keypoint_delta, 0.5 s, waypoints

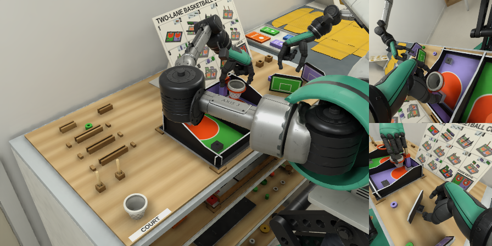R 377 614 1101, -15 89 -43, -94 0 33, 27, tips 15 17 124, 15 76 125, 7 44 74, -10 40 66, -21 39 60. L 165 586 952, -3 99 10, -98 -1 -21, 50, tips 15 -2 124, 15 -91 126, 6 -43 74, -10 -40 66, -21 -40 59. Base. Camera 707, 0 62 78, 100 0 0

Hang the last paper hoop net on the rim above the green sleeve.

R500500500504500498496500501t500499500i500500500m500500500r500500500l500500500 L503446492495500500504500502t500500500i500501500m500500500r500500500l500501501 B500500500
